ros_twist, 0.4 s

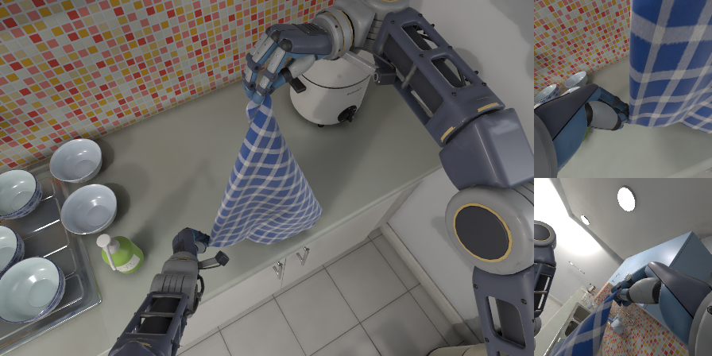R 774 -37 1432, -14 82 -56, 5 57 82, 0, tips 11 38 105, 18 41 105, 3 41 105, -10 39 103. L 792 108 995, 7 -46 -88, -99 -11 -3, 0, tips 11 -38 103, 18 -43 106, 3 -41 107, -11 -38 103. Camera 503 102 1759, 42 -23 -88, -49 -87 0

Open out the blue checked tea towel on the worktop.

right_twist: {linear: {x: -0.006, y: 0.061, z: 0.010}, angular: {x: 0.07, y: -0.01, z: 0.23}}
right_gripper: {position: 0.000}
right_thumb: {thumb_x: 0.000, thumb_y: 0.000, thumb_z: 0.000}
right_index: {index_x: 0.000, index_y: 0.000, index_z: 0.000}
right_middle: {middle_x: 0.000, middle_y: 0.000, middle_z: 0.000}
right_ring: {ring_x: 0.000, ring_y: 0.000, ring_z: 0.000}
left_twist: {linear: {x: -0.006, y: -0.029, z: -0.054}, angular: {x: -0.07, y: 0.04, z: -0.08}}
left_gripper: {position: 0.000}
left_thumb: {thumb_x: 0.000, thumb_y: 0.000, thumb_z: 0.000}
left_index: {index_x: 0.000, index_y: 0.000, index_z: 0.000}
left_middle: {middle_x: 0.000, middle_y: 0.000, middle_z: 0.000}
left_ring: {ring_x: 0.000, ring_y: 0.000, ring_z: 0.000}
